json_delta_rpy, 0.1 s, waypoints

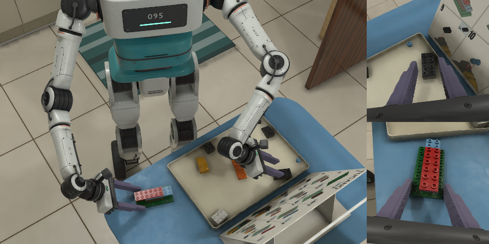R 549 -125 17, -5 73 -68, 100 7 0, 62. L 537 358 72, 0 72 -69, 100 0 0, 41. Base. Camera 1241 -133 1462, -56 12 -82, 18 98 3

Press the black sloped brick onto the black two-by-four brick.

{"right": {"position": {"x": -0.8, "y": 0.8, "z": -3.0}, "rotation": {"roll": 0.1, "pitch": 0.1, "yaw": -0.1}, "grip": 0.41}, "left": {"position": {"x": -3.2, "y": 5.7, "z": -0.7}, "rotation": {"roll": 0.1, "pitch": 0.0, "yaw": 0.5}}, "base": {"forward": 0.5, "left": -0.1, "turn_left": 0.0}}
